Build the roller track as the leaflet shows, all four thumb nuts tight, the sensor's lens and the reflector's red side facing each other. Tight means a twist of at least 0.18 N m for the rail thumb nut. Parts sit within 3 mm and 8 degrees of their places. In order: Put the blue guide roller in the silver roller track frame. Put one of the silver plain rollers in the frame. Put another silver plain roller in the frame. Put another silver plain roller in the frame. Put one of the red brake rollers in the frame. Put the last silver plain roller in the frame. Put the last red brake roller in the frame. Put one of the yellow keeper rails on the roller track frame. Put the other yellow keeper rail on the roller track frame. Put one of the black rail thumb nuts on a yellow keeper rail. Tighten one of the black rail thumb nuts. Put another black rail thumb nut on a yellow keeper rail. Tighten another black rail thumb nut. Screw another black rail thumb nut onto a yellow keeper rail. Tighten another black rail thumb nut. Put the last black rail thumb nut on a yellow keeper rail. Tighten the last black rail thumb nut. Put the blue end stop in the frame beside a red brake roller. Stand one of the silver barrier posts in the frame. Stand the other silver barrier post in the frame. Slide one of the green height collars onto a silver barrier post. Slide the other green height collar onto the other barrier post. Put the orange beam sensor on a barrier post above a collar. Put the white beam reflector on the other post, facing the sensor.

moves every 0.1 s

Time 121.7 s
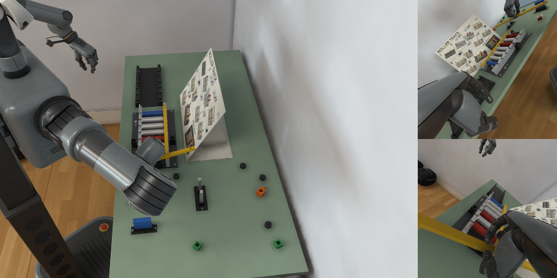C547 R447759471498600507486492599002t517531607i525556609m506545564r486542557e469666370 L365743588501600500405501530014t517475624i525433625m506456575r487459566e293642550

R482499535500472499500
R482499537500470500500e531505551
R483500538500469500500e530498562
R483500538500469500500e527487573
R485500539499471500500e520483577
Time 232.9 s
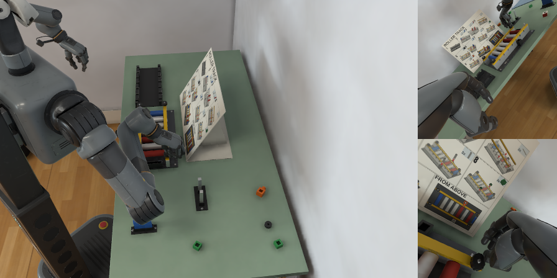C547 R466767486500600500600500495005t511540621i525562625m506561625r487540567e456724399 L355743590501600500402501521014t517475624i525433625m506456575r487459566e286642546

R503501500501500500500t518483504
R504499500t515483504
R502495502t513484503m500501500
R499489504t512480501i501506500m500507500 L501501502
R497484505t511475500i501510500m500511500
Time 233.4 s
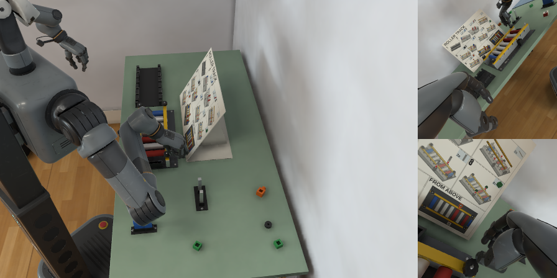C547 R469764485500600501600500497022t525526624i525564625m506565625r487540567e457722396 L355743591501600499402501520014t517475624i525433625m506456575r487459566e286642546

R487485506500486501500t507475499e510491495
R477493506500463500500t494494499e520473480 L499500500
R479498504500448500500t492508500e528455468
R490501500500443500500t491512500e531438465 L503498499
R498501498501442501500t494510500e530427470
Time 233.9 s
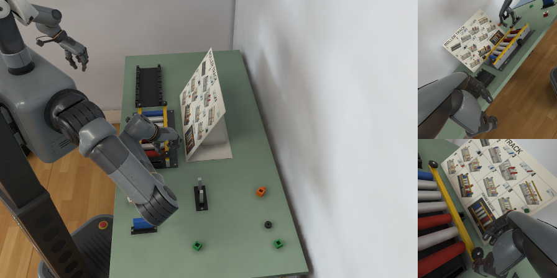C547 R461761488501600500573499569038t520518624i526572625m506572625r487540567e468705387 L355743591501600499402501520014t517475624i525433625m506456575r487459566e286642546

R499500498500441502500t496505500
R498499499500444501500
R499498500501449501500 L498501500
R501499499501457501500
R502501500501475501500 L499500499
